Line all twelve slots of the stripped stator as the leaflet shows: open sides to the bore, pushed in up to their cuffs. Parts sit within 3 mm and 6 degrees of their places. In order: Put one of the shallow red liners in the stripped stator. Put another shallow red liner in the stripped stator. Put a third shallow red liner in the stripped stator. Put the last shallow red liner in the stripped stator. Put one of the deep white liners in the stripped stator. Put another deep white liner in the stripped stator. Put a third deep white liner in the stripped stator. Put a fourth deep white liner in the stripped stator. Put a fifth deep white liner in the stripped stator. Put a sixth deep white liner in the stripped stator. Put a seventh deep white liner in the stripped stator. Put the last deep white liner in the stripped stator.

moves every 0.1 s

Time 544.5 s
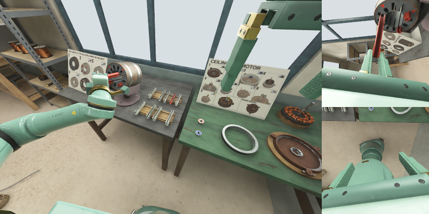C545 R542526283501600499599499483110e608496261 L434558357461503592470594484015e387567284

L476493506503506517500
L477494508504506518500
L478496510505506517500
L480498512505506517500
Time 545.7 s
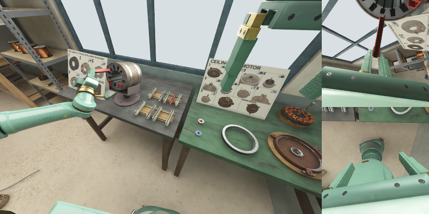C545 R542526283501600499599498483110e608495261 L416560378485474595425566506015e377555276

hold
hold
hold
L502500502501501500500
L503501505
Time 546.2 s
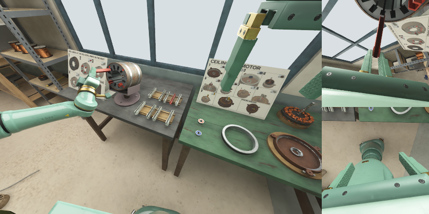C545 R542526283501600499599498483110e608495261 L416561380485473595425566507015e377555277

L503501506
L502501505
L502501504
L502501503
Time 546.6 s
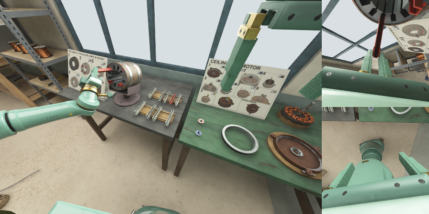C545 R542526283501600499599498483110e608495261 L417561382486473595425566507015e379557278

hold
hold
hold
L502501505
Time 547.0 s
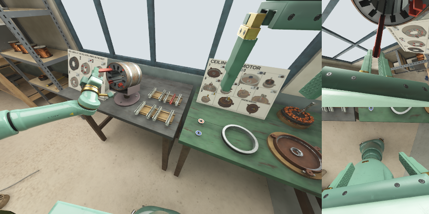C545 R542526283501600499599498483110e608495261 L418562383485473595425566507015e379557279

L505504511
L508507518
L511509523
L512509526
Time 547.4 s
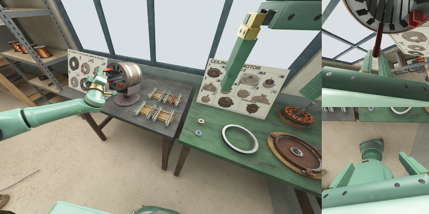C545 R542526283501600499599498483110e608495261 L420564389486473595425566507016e384560284

L511509525
L510508523
L509507519
L506506514e513501511
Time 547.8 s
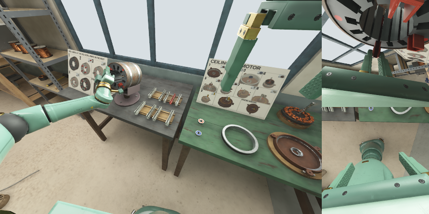C545 R542526283502600499599498483110e608495261 L425568400486473595425566507016e392564291

L505504509
L503501504
hold
hold
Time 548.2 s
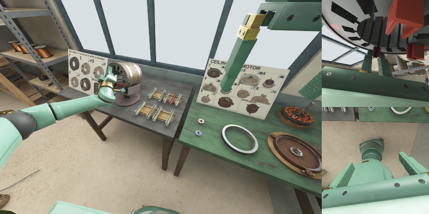C545 R542526283502600499599498483110e608496261 L426569402485473595425566507016e395564293

hold
hold
L500500501500501500515
hold
L500500500500500500500
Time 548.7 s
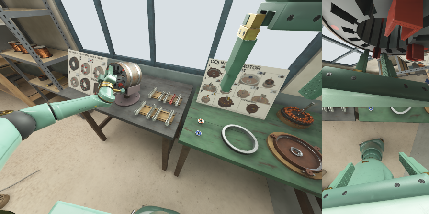C545 R542526283501600499599498483110e608496261 L426570402486473595425566508031e395564293

hold
L500499498
L497497493
L494495485
